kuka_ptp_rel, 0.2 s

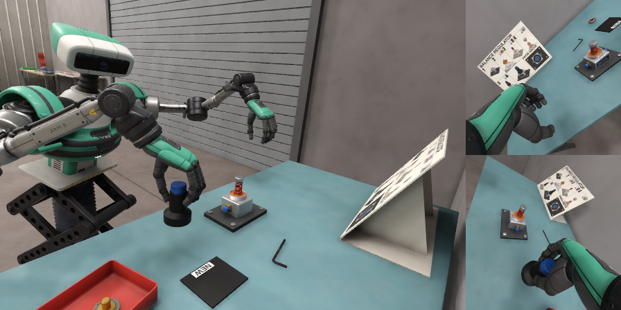R joints 87 61 -48 91 84 -81 -4, 600 -300 135, 0 0 -100, 87 50 0, 28, tips 15 26 124, 22 68 126, 4 69 125, -13 63 121, -28 65 109. L joints 98 39 -55 79 73 -82 7, 660 175 163, 0 0 -100, -88 47 0, 45, tips 15 -17 125, 21 -76 126, 4 -76 125, -12 -76 122, -28 -79 109. Torso joints 156. Camera 849 -761 399, -27 91 -31, 95 31 7

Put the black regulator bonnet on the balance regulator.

R: PTP_REL {A1 2.22, A2 -3.82, A3 -0.02, A4 -2.73, A5 0.51, A6 -2.17, A7 -2.73}
R: GRIP(13.6)
L: GRIP(44.8)
